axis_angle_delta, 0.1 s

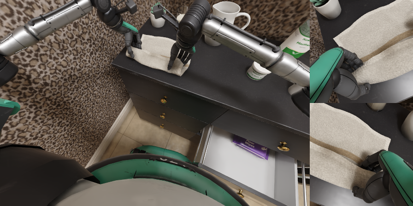R 504 49 875, -24 27 -93, 93 -22 -30, 34, tips 15 23 124, 21 71 125, 4 73 125, -12 73 121, -28 73 109. L 539 224 875, -32 -15 -94, -94 20 29, 34, tips 15 -23 124, 21 -70 126, 4 -74 125, -12 -73 121, -28 -73 109. Base. Head 14 55. Camera 130 17 1251, 43 14 -89, 24 -97 -4

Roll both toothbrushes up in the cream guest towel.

right position: 0.4 -0.1 -0.3; rotation: -0.22 -0.98 0.00 5.6; gripper: 4.2; thumb: 0.0 -0.4 0.0; index: 0.0 0.2 0.0; middle: -0.1 0.8 0.1; ring: 0.0 0.6 0.0; little: 0.0 0.3 0.0
left position: 0.3 0.0 -0.3; rotation: -0.24 -0.97 0.01 5.3; gripper: 4.2; thumb: 0.0 0.4 0.0; index: 0.0 -0.3 0.0; middle: 0.0 -0.7 0.1; ring: -0.1 -0.7 0.0; little: 0.0 -0.3 0.0
base: 0.0 0.0 0.0
head: -0.1 -0.1
